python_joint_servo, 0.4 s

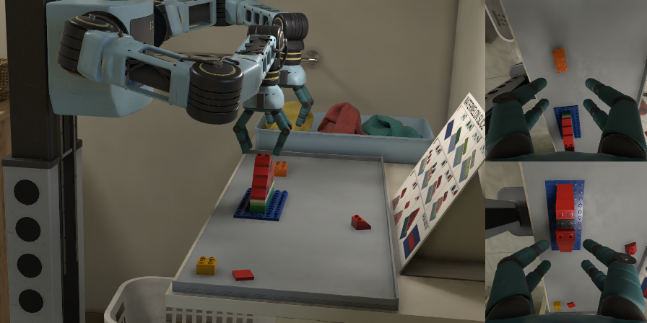R joints 77 25 -77 112 81 -101 87, 383 -26 151, 1 1 -100, 100 -3 1, 48, tips 18 -32 131, 19 32 131, -19 32 131, -19 -33 131. L joints 106 66 -106 120 -86 85 44, 410 250 156, 0 0 -100, 99 -17 0, 55, tips 19 35 131, 19 -36 131, -19 -35 131, -19 36 131. Torso joints 682. Base. Camera 552 -1675 559, -12 96 -26, 99 13 3
right.servo_j([1.336, 0.428, -1.339, 1.955, 1.409, -1.759, 1.512])
right.gripper.move(0.048)
right.move_thumb(0.018, -0.032, 0.131)
right.move_index(0.019, 0.032, 0.131)
right.move_middle(-0.019, 0.032, 0.131)
right.move_ring(-0.019, -0.033, 0.131)
left.servo_j([1.846, 1.154, -1.851, 2.103, -1.493, 1.486, 0.762])
left.gripper.move(0.055)
left.move_thumb(0.019, 0.035, 0.131)
left.move_index(0.019, -0.036, 0.131)
left.move_middle(-0.019, -0.035, 0.131)
left.move_ring(-0.019, 0.036, 0.131)
torso.move(0.682)
base.move(0.000, 0.000, 0.000)

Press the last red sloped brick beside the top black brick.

right.servo_j([1.339, 0.432, -1.332, 1.934, 1.412, -1.763, 1.531])
right.gripper.move(0.045)
right.move_thumb(0.018, -0.030, 0.131)
right.move_index(0.019, 0.028, 0.130)
right.move_middle(-0.019, 0.027, 0.130)
right.move_ring(-0.019, -0.028, 0.130)
left.move_ring(-0.019, 0.035, 0.131)
